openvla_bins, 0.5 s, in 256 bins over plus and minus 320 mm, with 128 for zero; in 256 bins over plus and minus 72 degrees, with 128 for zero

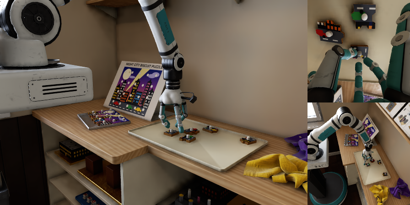R 75 88 1024, 0 97 23, -100 -2 8, 24, tips 0 -20 146, 110 -36 132, 11 16 147, -12 16 146, -111 -36 131. Base. Camera 371, 0 -97 -23

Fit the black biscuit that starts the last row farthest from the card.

128 135 130 128 128 128 20 128 130 128 128 128 128 127 126 128 129 127 128 128 128 128 128 128 128
